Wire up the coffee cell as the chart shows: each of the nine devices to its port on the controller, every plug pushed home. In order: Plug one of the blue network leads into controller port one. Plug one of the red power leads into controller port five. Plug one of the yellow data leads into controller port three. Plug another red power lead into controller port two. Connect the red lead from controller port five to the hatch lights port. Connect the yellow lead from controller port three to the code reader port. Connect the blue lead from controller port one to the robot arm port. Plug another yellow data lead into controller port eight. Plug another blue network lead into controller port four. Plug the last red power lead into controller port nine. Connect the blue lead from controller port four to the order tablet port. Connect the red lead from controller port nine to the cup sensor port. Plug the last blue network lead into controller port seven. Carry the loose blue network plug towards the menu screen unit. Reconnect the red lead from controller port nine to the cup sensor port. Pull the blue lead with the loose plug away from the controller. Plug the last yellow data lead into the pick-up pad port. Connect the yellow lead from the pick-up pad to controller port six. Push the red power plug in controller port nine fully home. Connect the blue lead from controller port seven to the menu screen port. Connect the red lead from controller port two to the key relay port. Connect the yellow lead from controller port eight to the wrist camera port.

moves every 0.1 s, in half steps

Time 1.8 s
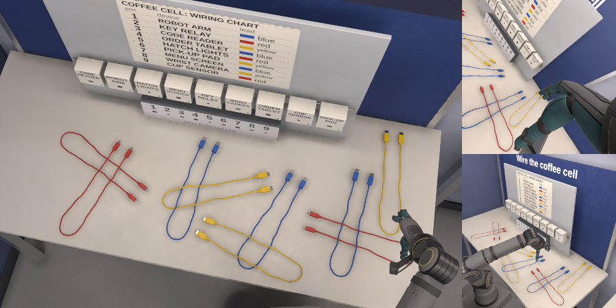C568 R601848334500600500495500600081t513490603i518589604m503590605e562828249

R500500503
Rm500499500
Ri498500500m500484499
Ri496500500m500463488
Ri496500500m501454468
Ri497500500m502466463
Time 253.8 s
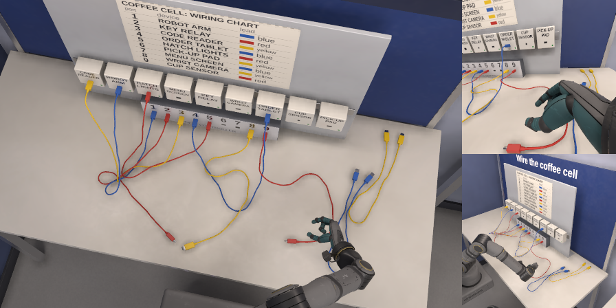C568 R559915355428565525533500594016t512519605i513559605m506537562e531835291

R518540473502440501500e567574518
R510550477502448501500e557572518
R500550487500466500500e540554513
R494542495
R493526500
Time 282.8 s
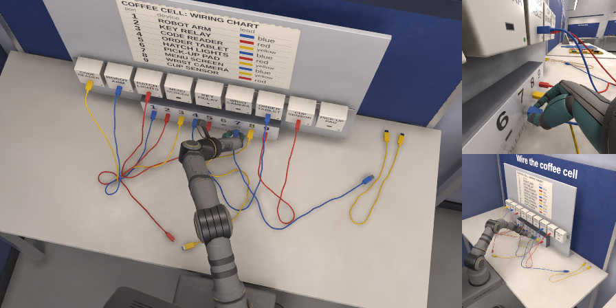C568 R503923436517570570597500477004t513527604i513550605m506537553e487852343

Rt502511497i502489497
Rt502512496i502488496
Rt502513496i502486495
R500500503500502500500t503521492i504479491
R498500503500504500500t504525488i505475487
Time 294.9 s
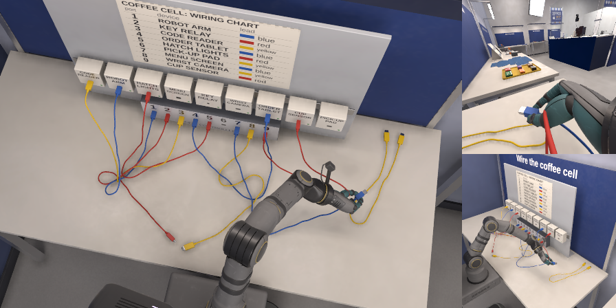C568 R588904377564564542555500417005t512526605i513548606m506537554e503831327

B500557499
B500560499
B500559500
B500555500
B500546500
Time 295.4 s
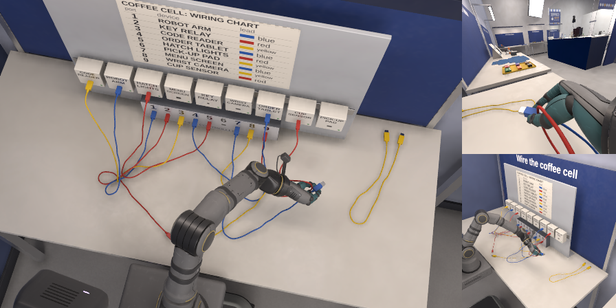C568 R558904383564564542555499417005t512526605i513548606m506537554e473831333

B500534500
R506502499502500501500 B500519500
hold
hold
hold
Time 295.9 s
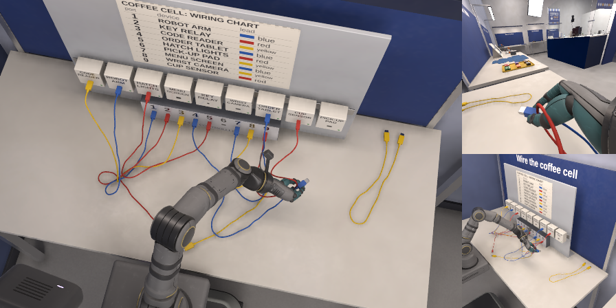C568 R549904385564564542555500416005t512526605i513548606m506537554e464831335

hold
hold
R472496506500494500500
R440492512500486500500
R404486520500478500500
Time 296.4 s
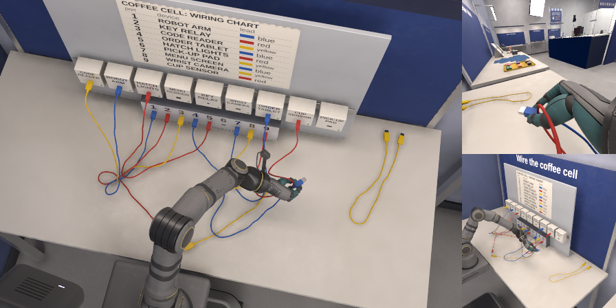C568 R545904386563564544558500418005t512526605i513548606m506537554e462830334

R386484523500474500500i502489497
R376482526500472500500t502512496i502488496
R374482527499472502500t502514496i503486495m500501499
R372484528499472502500t502515496i503485495
R372484528499472502500t502516495i502484494
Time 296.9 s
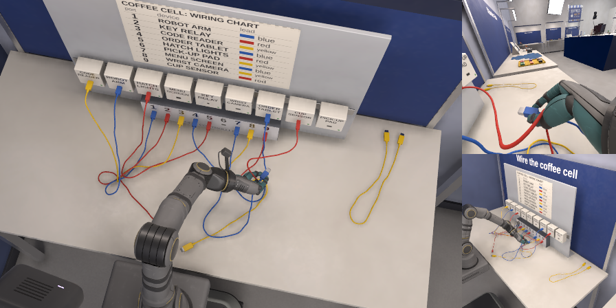C568 R519900392553564556573500431004t512526605i515548607m506538553e455824324

R371484530500470500500t502518494i501482493
R372482528500470500500
R372482528500470500500
R372482528499470502500
R372482528499470502500t503515495i503484494
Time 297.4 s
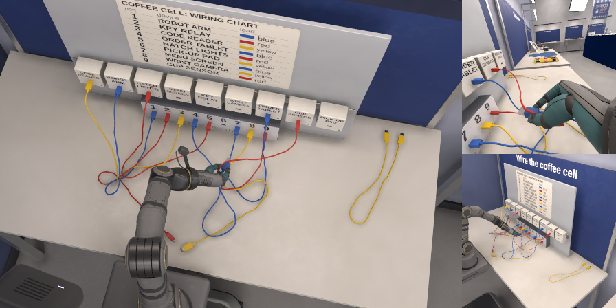C568 R491896398539564566586500449004t511527605i513548607m506538553e451821316

R371482530500472500500t502514496i502486495
R371482530500472500500t502509498i501490497
R373482531500470500500
R377484542499470502500m500499501
R388484557499472502500i501488496
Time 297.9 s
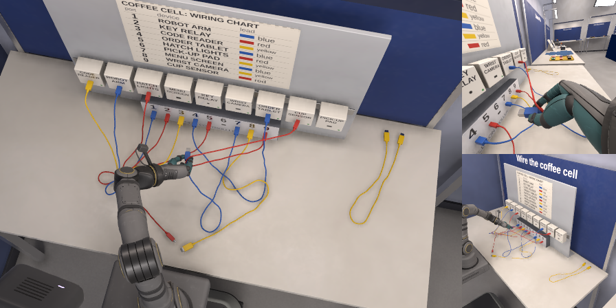C568 R464892404525564573595500468004t511528605i513552607m506538553e447821315

R417488582499478502500t502510497i502484495
R448490607500484500500t502509497i503480494
R479492620t502507497i504476493m500501499
R499492623t501506498i503474493
R509492610t501506498i502473492
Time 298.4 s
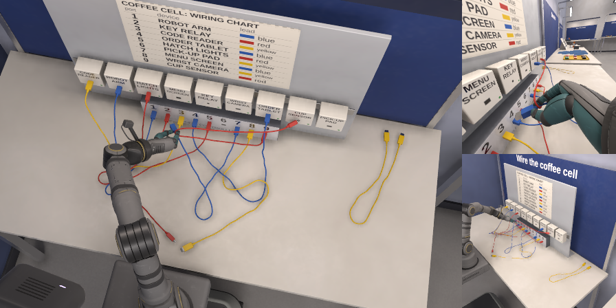C568 R454891426516565574598500478000t513536602i514551607m506538553e443827329

R519490593t501507497i502479492
R521492571
R517492551t501508497
R511494529i502488495
R507496513
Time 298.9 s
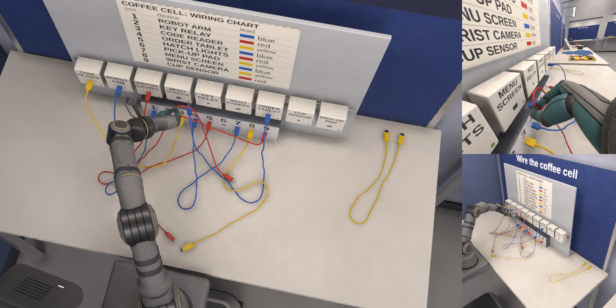C568 R456889440517565574598500478000t513535603i514542605m506538553e443834339

hold
Rt500505499i501492497
Rt500501500i501495498
hold
Rt500502499m500499501
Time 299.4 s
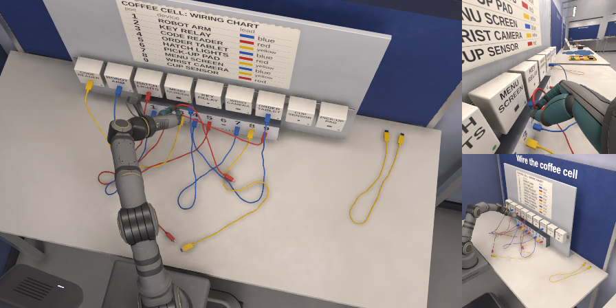C568 R457889441516564575598500479000t513535603i514542605m506538553e443834339

hold
R498496493t500502500
R493488470t500497500i500502500m500500503
R487478445t500489501i499511501m500499506
R484470425t500486501i499515500m499500508
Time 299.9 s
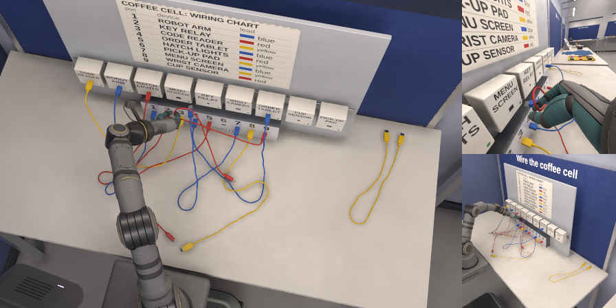C568 R455887435516564575598500479002t513529604i514550606m506536558e443831336

R484470419i499513500m499500505
R488476433i499509499
R492482451i499505499m500500501
hold
R499496489i500499500
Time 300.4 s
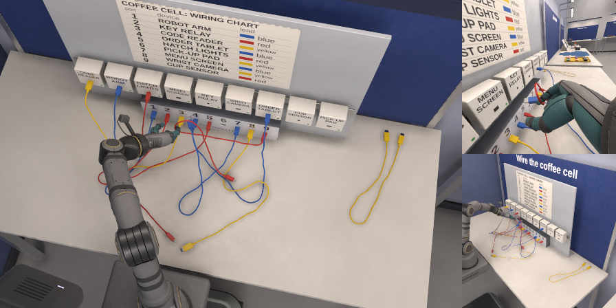C568 R453883424516564575598500479018t513520604i512564605m505537562e444825325

R500498497500500500500i500497500
Ri500496500
Ri500495500
Ri501494500
Ri501494500
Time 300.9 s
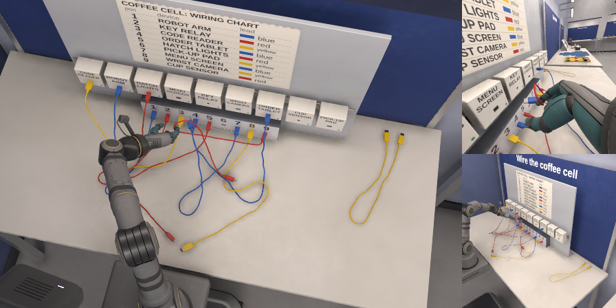C568 R453883424516564575598500479017t513520604i512562605m505537562e444825325

Ri501494500
Ri500494499
hold
hold
hold
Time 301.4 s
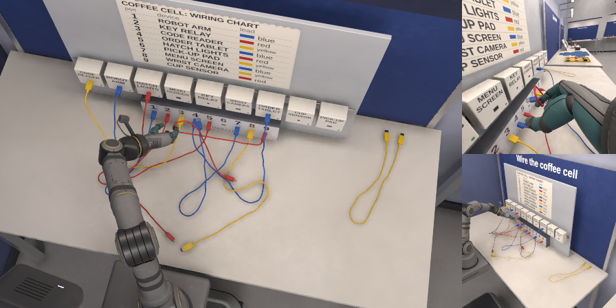C568 R453883424516564575598500479015t513520605i512558605m505537562e444825325

hold
hold
hold
Ri501497500
hold
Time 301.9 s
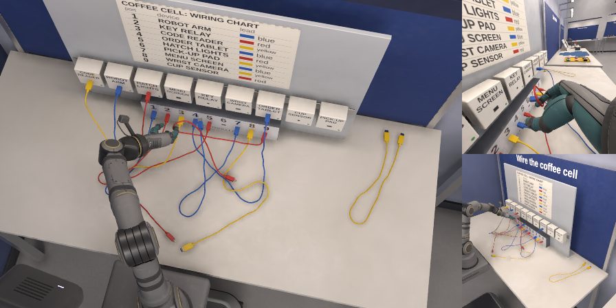C568 R453883424516564575598500479015t513520605i513558605m505537562e444825325

hold
Ri500498500
R501498498
R493488482500498500500
R484476462500496500500
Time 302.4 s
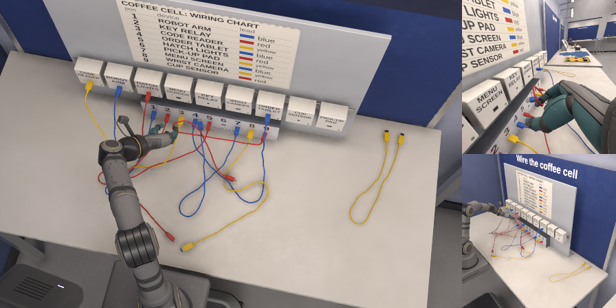C568 R452882423516564575598500480015t513520605i513559606m505537562e445825324

R460496457500484500500
R437534467500470500500i500497499
R420574486500458500500
R416594501499454502500i500495499
R417602509499454502500
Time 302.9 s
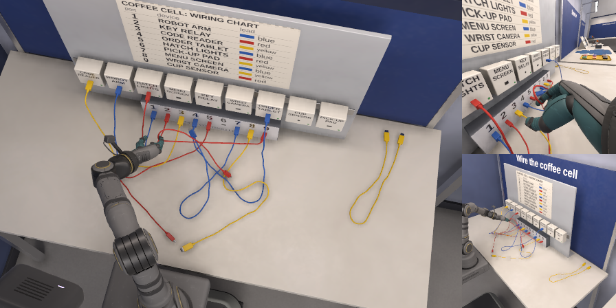C568 R439893418498564577600500503017t513520604i512562606m505537563e444823320

R417606512499454502500i501493499
R418608515500454500500i501492498
R418608515500454500500i501489498e466534554
R424606517499460502500i501486498
R434598517499468502500i502483498
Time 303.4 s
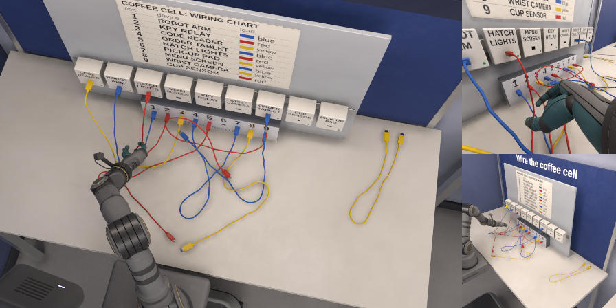C568 R422915422475564572594500533014t513520604i513556604m505537562e438829331

R459582517499480502500i501495500
R480562513i500504501
R493536510i500506501
R499518504
hold
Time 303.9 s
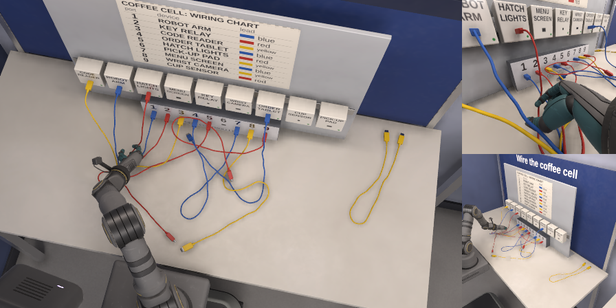C568 R417925424470564570592500539015t513520605i513558605m505537563e434835339

hold
hold
R510480480
R519460459i499500500
R530436435
R535424421
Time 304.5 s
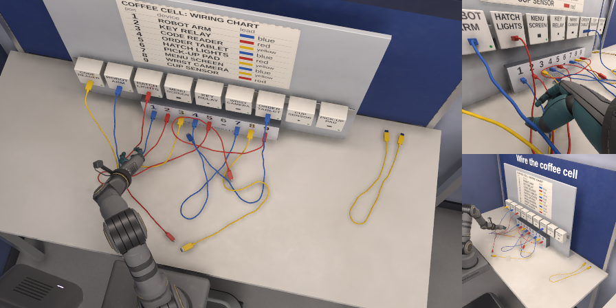C568 R420920418469564570592501540015t513520604i513558605m505537563e437830333

R532412432497504498500
R523408454495506496500
R508430493492508497500
R497458520492506497500
R492482527
